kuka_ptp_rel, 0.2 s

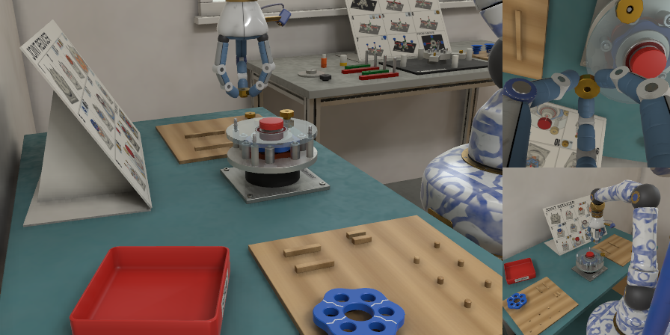R joints 56 23 36 94 -15 67 -92, 466 -221 155, 1 -1 -100, 26 97 -1, 20, tips 0 -16 146, 16 9 146, -16 9 146. Torso joints 461. Base. Camera 758 666 361, -30 -88 -36, -94 33 -3

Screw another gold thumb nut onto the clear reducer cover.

PTP_REL {A1 0.99, A2 -0.15, A3 5.68, A4 1.57, A5 -1.69, A6 0.33, A7 -18.33}
GRIP(4.6)
